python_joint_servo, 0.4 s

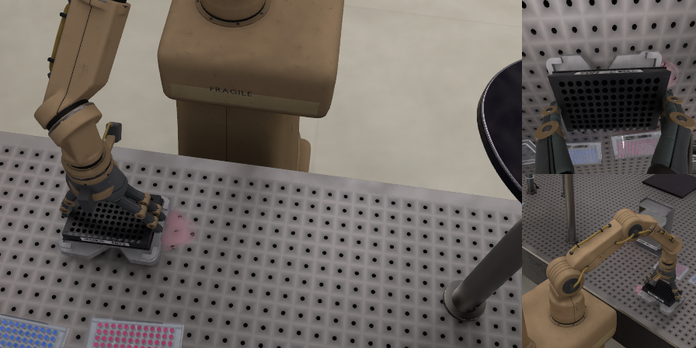R joints 20 53 81 -8 50 -128, 425 -118 46, 7 5 -100, 0 100 5, 106, tips 0 -67 120, 10 69 119, -10 69 119. Torso joints 505. Camera 777 127 836, -50 -5 -87, -14 99 3
arm.servo_j([0.355, 0.927, 1.418, -0.133, 0.878, -2.226])
arm.gripper.move(0.106)
arm.move_thumb(0.000, -0.067, 0.120)
arm.move_index(0.010, 0.069, 0.119)
arm.move_middle(-0.010, 0.069, 0.119)
torso.move(0.505)

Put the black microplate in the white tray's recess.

arm.servo_j([0.354, 0.932, 1.429, -0.130, 0.855, -2.216])
arm.move_thumb(0.000, -0.051, 0.125)
arm.move_index(0.010, 0.056, 0.125)
arm.move_middle(-0.010, 0.056, 0.125)
